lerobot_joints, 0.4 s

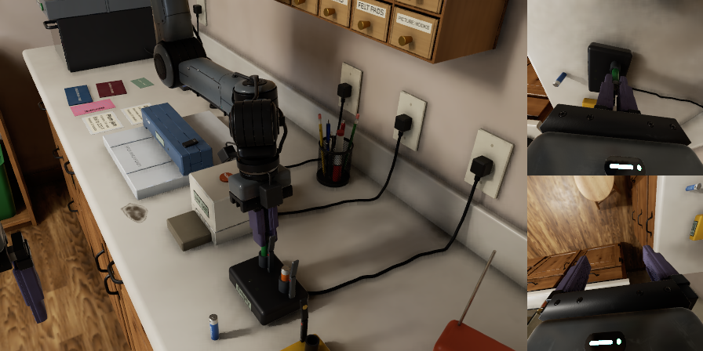R joints 39 -8 5 70 -27 -111 28, 620 -166 274, 0 0 -100, 0 100 0, 94. L joints 3 1 5 94 -37 -88 32, 471 239 104, 15 0 -99, 0 100 0, 12. Torso joints 786. Base. Camera 1017 -76 646, -72 41 -55, 50 87 0
{"right_j1.pos": 39.3, "right_j2.pos": -8.5, "right_j3.pos": 4.6, "right_j4.pos": 69.6, "right_j5.pos": -27.5, "right_j6.pos": -111.0, "right_j7.pos": 27.7, "right_grip.pos": 100, "left_j1.pos": 3.2, "left_j2.pos": 0.6, "left_j3.pos": 5.3, "left_j4.pos": 94.1, "left_j5.pos": -36.8, "left_j6.pos": -88.5, "left_j7.pos": 31.8, "left_grip.pos": 13, "t1.pos": 785.8, "forward.pos": 0.0, "left.pos": 0.0, "turn_left.pos": 0.0}

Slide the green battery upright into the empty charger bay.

{"right_j1.pos": 39.3, "right_j2.pos": -8.5, "right_j3.pos": 4.6, "right_j4.pos": 69.6, "right_j5.pos": -27.5, "right_j6.pos": -111.0, "right_j7.pos": 27.7, "right_grip.pos": 100, "left_j1.pos": 3.2, "left_j2.pos": 1.9, "left_j3.pos": 3.9, "left_j4.pos": 92.4, "left_j5.pos": -36.0, "left_j6.pos": -86.3, "left_j7.pos": 32.5, "left_grip.pos": 0, "t1.pos": 785.8, "forward.pos": 0.0, "left.pos": 0.0, "turn_left.pos": 0.0}
